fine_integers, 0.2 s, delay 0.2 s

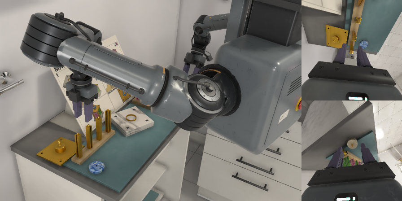R 534 -403 69, -12 50 -86, -98 7 18, 54. L 470 261 180, 0 0 -100, -96 -27 0, 35. Camera -307 769 824, 58 -62 -53, -71 -70 6
53364,-40339,6878,-18681,20947,6834,5400,47003,26105,17962,-25049,18928,28,3450

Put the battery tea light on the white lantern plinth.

53149,-39309,5470,-18988,20736,6891,5400,47004,26106,17965,-25049,18928,28,3450
